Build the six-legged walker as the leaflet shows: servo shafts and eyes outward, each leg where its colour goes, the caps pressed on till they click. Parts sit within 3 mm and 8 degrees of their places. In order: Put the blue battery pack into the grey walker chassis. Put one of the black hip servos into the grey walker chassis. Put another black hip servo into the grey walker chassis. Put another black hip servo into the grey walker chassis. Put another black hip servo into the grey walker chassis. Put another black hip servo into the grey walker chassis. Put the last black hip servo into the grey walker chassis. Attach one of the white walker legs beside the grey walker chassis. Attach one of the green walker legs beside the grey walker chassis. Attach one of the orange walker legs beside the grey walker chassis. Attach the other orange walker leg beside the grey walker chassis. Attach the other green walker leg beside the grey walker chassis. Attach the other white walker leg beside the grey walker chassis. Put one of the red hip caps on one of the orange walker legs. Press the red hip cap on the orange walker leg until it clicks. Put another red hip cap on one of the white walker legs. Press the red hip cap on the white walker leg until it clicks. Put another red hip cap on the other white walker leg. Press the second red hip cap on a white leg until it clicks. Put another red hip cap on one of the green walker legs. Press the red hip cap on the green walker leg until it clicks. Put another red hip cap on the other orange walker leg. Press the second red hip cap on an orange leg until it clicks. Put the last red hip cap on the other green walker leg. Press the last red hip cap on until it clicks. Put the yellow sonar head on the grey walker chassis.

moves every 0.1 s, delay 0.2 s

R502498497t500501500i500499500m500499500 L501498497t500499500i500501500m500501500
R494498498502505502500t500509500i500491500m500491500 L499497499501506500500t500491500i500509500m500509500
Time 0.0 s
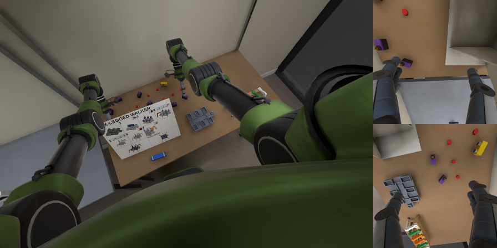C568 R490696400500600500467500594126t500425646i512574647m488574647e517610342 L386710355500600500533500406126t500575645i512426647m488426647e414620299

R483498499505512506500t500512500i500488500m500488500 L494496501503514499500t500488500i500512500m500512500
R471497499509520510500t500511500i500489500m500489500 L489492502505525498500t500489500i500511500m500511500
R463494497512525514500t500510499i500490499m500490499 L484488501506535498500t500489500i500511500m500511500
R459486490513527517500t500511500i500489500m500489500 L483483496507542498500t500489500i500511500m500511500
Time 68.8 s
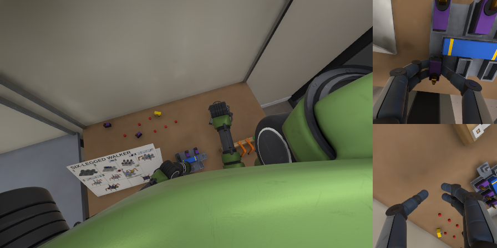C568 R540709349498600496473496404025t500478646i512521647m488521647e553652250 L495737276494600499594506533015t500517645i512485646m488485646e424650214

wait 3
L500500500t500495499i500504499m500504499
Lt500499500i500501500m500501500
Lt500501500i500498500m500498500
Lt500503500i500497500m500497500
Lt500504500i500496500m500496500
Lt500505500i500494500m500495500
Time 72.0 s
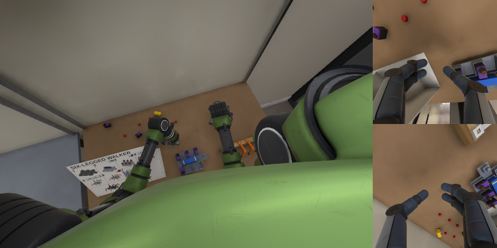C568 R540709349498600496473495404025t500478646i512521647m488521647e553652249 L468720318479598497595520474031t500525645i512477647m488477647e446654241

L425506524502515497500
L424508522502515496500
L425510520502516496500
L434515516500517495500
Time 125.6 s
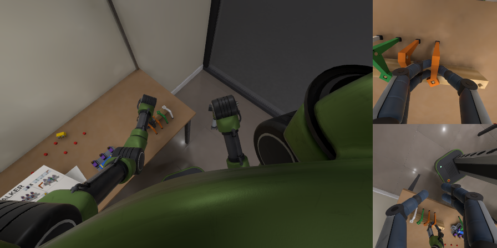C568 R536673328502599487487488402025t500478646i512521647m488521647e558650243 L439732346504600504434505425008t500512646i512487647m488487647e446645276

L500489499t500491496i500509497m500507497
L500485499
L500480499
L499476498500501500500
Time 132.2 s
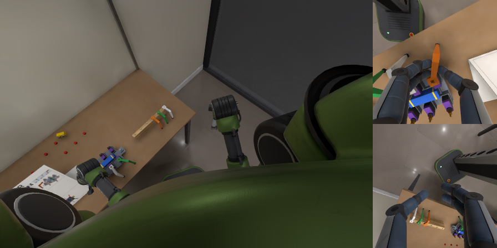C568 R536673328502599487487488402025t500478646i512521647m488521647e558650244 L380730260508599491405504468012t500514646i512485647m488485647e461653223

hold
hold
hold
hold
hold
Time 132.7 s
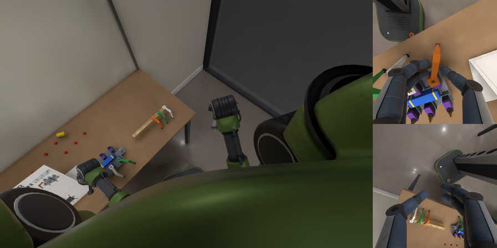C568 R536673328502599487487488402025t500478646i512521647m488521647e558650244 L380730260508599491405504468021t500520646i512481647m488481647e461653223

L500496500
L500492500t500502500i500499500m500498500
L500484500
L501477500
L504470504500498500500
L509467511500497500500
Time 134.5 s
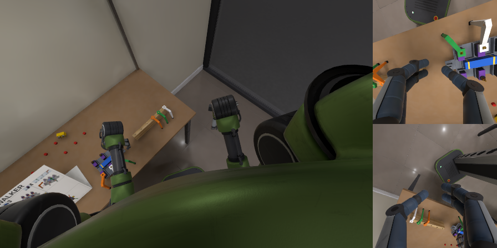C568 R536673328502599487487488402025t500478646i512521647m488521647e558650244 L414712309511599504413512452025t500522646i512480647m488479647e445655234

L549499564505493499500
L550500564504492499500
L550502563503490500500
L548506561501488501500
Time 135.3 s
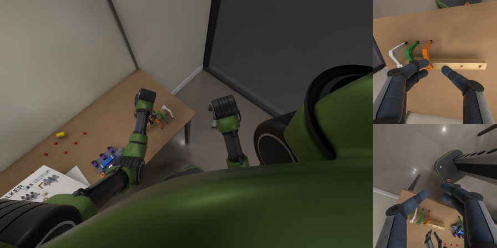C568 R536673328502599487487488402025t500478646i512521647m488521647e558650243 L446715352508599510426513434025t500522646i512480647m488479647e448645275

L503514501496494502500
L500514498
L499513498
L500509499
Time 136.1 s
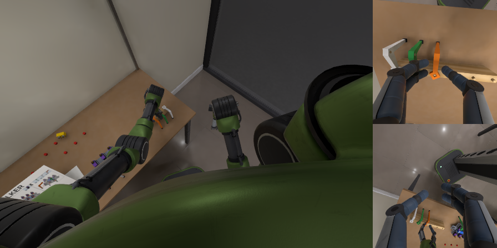C568 R536673328502599487487488402025t500478646i512521647m488521647e558650243 L449724355503600504434505425025t500522646i512480647m488479647e450639285

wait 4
L499499498
hold
hold
hold
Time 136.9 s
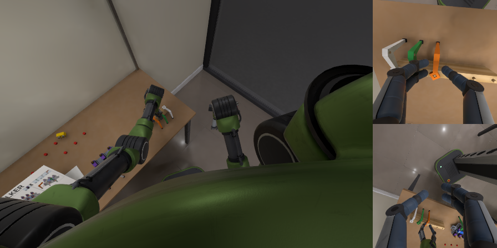C568 R536673328502599487487488402025t500478646i512521647m488521647e558650243 L449724355503600504434505425025t500522646i512480647m488479647e450639285

L497502500
L496505501
L496509502
L498512501
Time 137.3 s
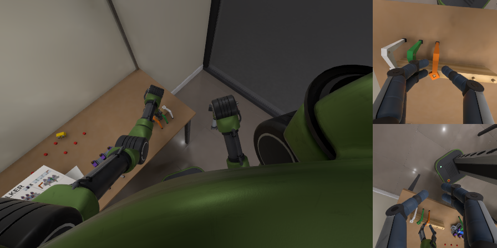C568 R536673328502599487487488402025t500478646i512521647m488521647e558650243 L448725355503600504434505425025t500522646i512480647m488479647e450639286

L499514500
L500514499t500495500i500506500m500504500
L500510499t500494500m500505500
L500506499i500507499m500505500
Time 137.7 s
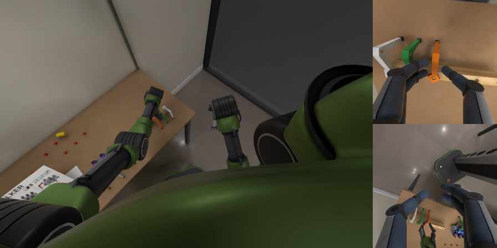C568 R536673328502599487487488402025t500478646i512521647m488521647e558650243 L448730356503600504434505425023t500521646i512481647m488480647e450637289

L500503498t500494500i500507499m500505500
Lt500494500i500506500m500505500
Lt500494500i500505500m500505500
Lt500500499i500500499m500505500
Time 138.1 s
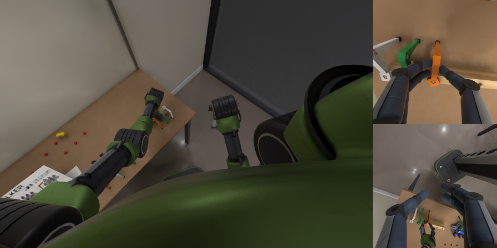C568 R536673328502599487487488402025t500478646i512521647m488521647e558650243 L448731356503600504434505425009t500514646i512488647m488487647e450636290

Lt500496498i500504498m500502499
L500500499500499500500t500493497i500506498m500504498
L500497499t500489496i500508497m500505497
L500494499t500489496i500509497m500506497
L499490499
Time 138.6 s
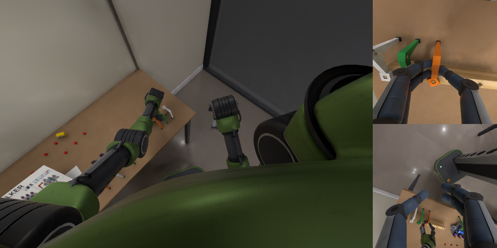C568 R536673328502599487487488402025t500478646i512521647m488521647e558650243 L448732356503600504434505425008t500513646i512489647m488488647e450635290

L499486499
L499480498
L500475498501500499500
L498476498504496497500
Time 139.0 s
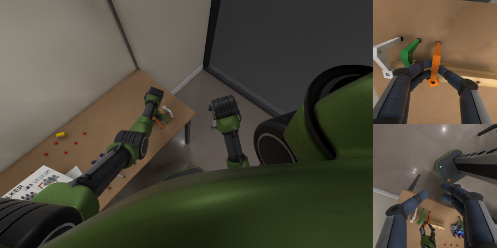C568 R536673328502599487487488402025t500478646i512521647m488521647e558650243 L448727356503600504434505425007t500512646i512488647m488487646e450638287

L494478497508490494500
L485480493514482489500
L476478487518474485500
L465477478520465482500
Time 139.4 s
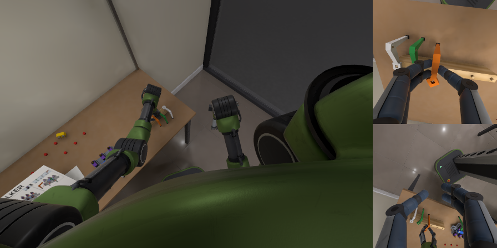C568 R536673328502599487487488402025t500478646i512521647m488521647e558650243 L446719355509599513443515420007t500512645i512488647m488487646e447644278

L456477471518457481500
L449480467514451482500
L445484467509448484500
L442492468504446487500
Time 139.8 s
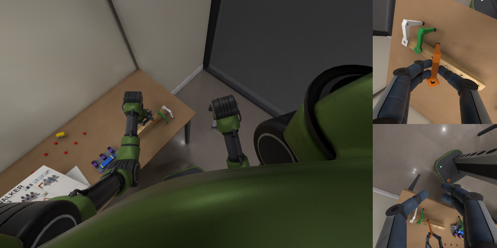C568 R536673328502599487487488402025t500478646i512521647m488521647e558650243 L435712349516591537482540410007t500512645i512488647m488487646e441652256

L441498469499445489500
L441503469494445490500
L440505469491446491500
L440507468488447491500
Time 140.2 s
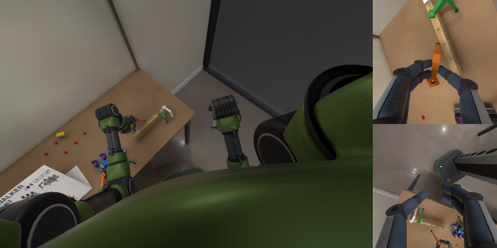C568 R536673328502599487487488402025t500478646i512521647m488521647e558650244 L415710339502588548546542422007t500512645i512488647m488487646e439654246

L440508468487447490500
L441509469485448489500
L442511470484449488500
L451514473484453488500
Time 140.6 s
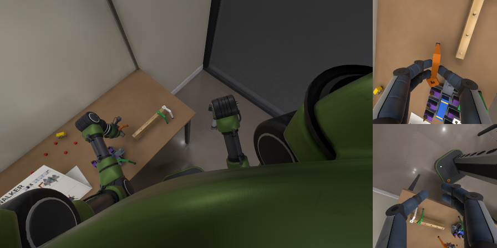C568 R536673328502599487487488402025t500478646i512521647m488521647e558650244 L391713326486595528592523468007t500512645i512488647m488487646e435653247

L461516478485458489500
L475518485488467491500
L486519491491475494500
L494519496495485496500
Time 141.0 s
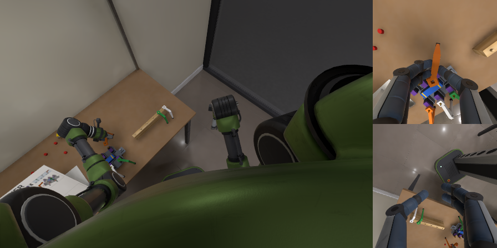C568 R536673328502599487487488402025t500478646i512521647m488521647e559650244 L378718318491599506599508512007t500512645i512488647m488487646e425651253

L498517498
L500513499
L501509499
L501505500
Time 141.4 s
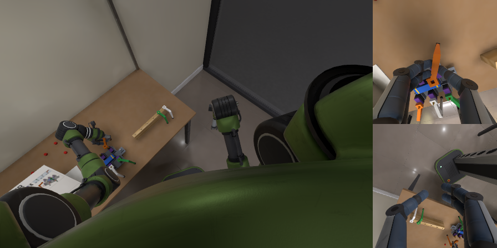C568 R536673328502599487487488402025t500478646i512521647m488521647e559650243 L375724316496600498596504529007t500512645i512488647m488487646e422649255

hold
hold
hold
hold
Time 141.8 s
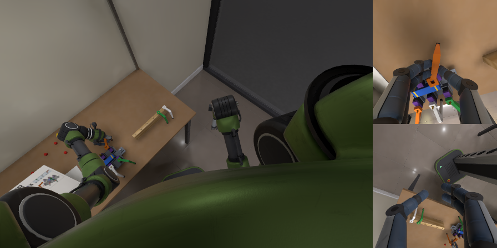C568 R536673328502599487487488402025t500478646i512521647m488521647e559650244 L375726316496600499596505529007t500512645i512488647m488487646e422649255

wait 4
L501500500
hold
Lt500492497i500510496m500507498
L501499499
hold
hold
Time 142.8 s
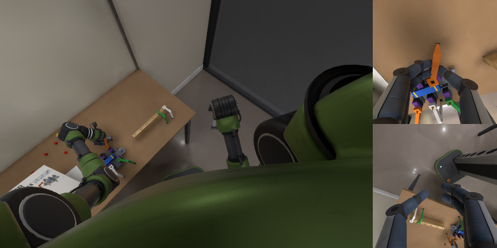C568 R536673328502599487487488402025t500478646i512521647m488521647e559650244 L375727317496600499596505529007t500512646i512489647m488487647e422649255

L501498499504498501500
L500498498507496502500
L500500498507496502500
L500502499505498501500
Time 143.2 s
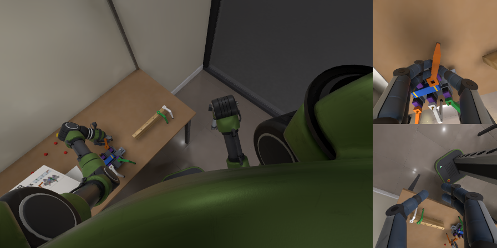C568 R536673328502599487487488402025t500478646i512521647m488521647e559650243 L375726317495600502595504531007t500512646i512489647m488487647e424650253

L501504500
L501505500
L501505500
L501504499
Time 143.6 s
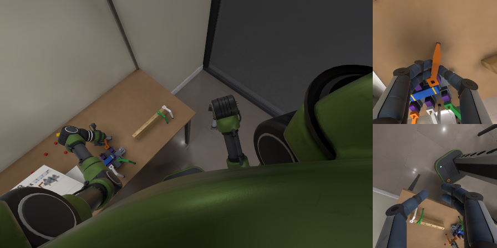C568 R536673328502599487487488402025t500478646i512521647m488521647e559650244 L375728317494600506594504533007t500512646i512489647m488487647e424651252

L501504499
L500504499
L500505499
L501506499
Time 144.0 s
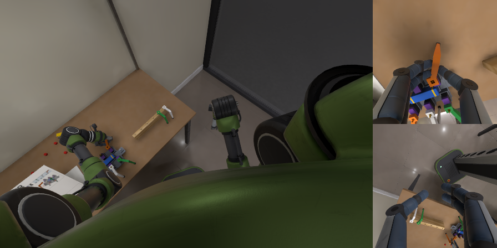C568 R536673328502599487487488402025t500478646i512521647m488521647e559650243 L375729317494600506595504532007t500512646i512489647m488487647e424650252

hold
hold
hold
Lt500494498i500507498m500506498
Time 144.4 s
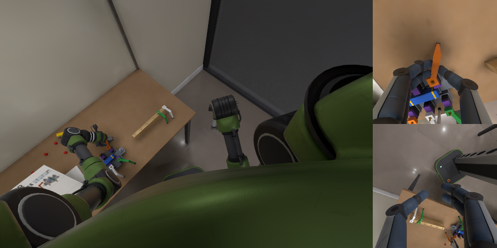C568 R536673328502599487487488402025t500478646i512521647m488521647e559650244 L375731317494600506595504532007t500512646i512489647m488487647e424650253

Lt500498499i500502499m500502499
Lt500501500i500499500m500499500
Lt500502500i500498500m500498500
Lt500503500i500497500m500497500
Lt500504500i500496500m500496500
Lt500506500i500494500m500495500
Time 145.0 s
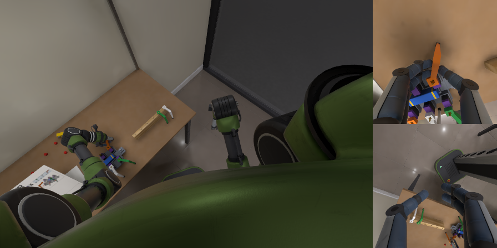C568 R536673328502599487487488402025t500478646i512521647m488521647e559650244 L375731317494600506595504532011t500514646i512487647m488486647e424650253

Lt500504500m500497500
hold
hold
hold
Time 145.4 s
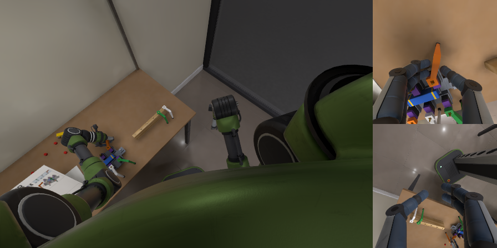C568 R536673328502599487487488402025t500478646i512521647m488521647e559650244 L375731317494600506595504532022t500520646i512481647m488481647e424650253

hold
L500496499
L501492499t500502500i500499500m500498500
L501483499
L502476500
L506470503499497500500
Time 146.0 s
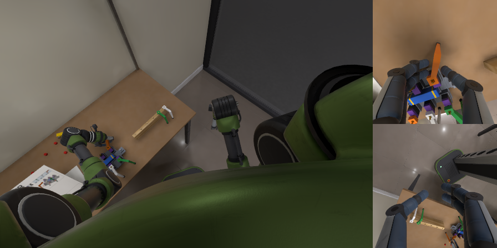C568 R536673328502599487487488402025t500478646i512521647m488521647e559650244 L375729317494600506595504532024t500521646i512480647m488480647e425651252

L514469507498495500500
L529472516497492500500
L544478525497491500500
L558484534497490499500
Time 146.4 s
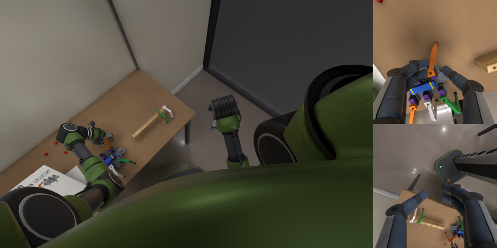C568 R536673328502599487487488402025t500478646i512521647m488521647e559650244 L379719319493600504593505537025t500522646i512480647m488479647e428652251

L565489539497490499500
L568493540498490499500
L569495540498490499500
L569496539499490498500
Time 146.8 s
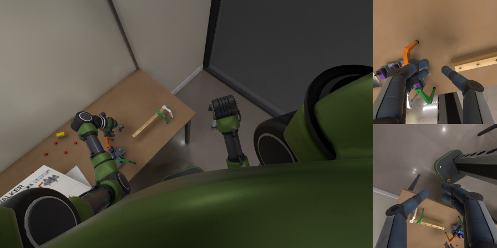C568 R536673328502599487487488402025t500478646i512521647m488521647e559650244 L400714332494600499588506548025t500522646i512480647m488479647e434652251

L570496540500490498500
L570497539500490498500
L570497539500490499500
L570498540501490499500
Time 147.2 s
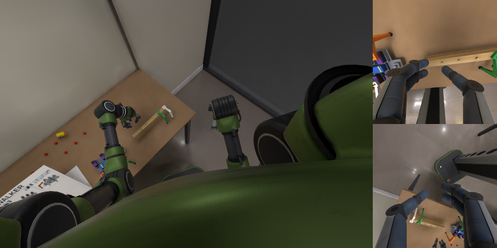C568 R536673328502599487487488402025t500478646i512521647m488521647e559650244 L424713346495600496581506558025t500522646i512480647m488479647e438652256

L569500539501489499500
L562505535501489500500
L553510529501489500500
L538517520501491500500
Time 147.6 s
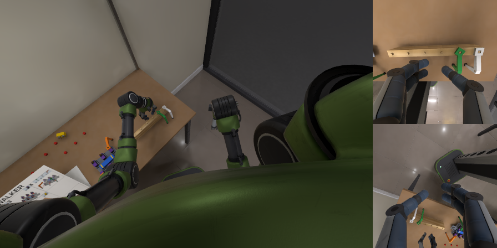C568 R536673328502599487487488402025t500478646i512521647m488521647e558650243 L447713360496600495573506568025t500522646i512480647m488479647e442649265

L523521512501492500500
L510522506
L503520501
L500514500
